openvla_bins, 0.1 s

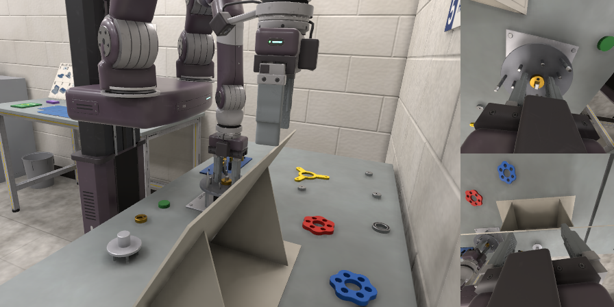R 61 -37 429, -4 95 30, -29 28 -92, 94. L -10 70 861, -5 95 31, -92 -16 34, 40. Base. Camera 409, 4 -95 -31

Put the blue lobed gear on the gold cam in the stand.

133 128 130 128 125 127 255 128 122 126 128 128 128 107 128 128 128
